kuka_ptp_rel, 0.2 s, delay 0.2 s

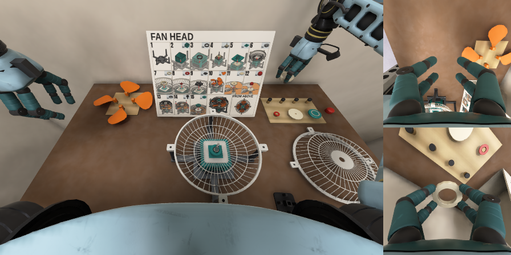R joints 111 43 -112 54 -74 92 61, 589 -391 122, 3 0 -100, -59 80 -2, 41, tips 19 -28 130, 19 29 131, -19 29 131, -19 -28 131. L joints 120 83 -87 120 -70 116 41, 344 348 196, 0 0 -100, 100 0 0, 36, tips 18 26 131, 19 -26 131, -19 -26 131, -19 26 131. Torso joints 579. Base. Head 0 57. Camera 122 0 445, 54 0 -84, 0 -100 0

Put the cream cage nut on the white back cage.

R: PTP_REL {A1 2.55, A2 3.76, A3 2.32, A4 9.03, A5 0.10, A6 2.94, A7 -11.95}
R: GRIP(25.9)
L: GRIP(35.9)
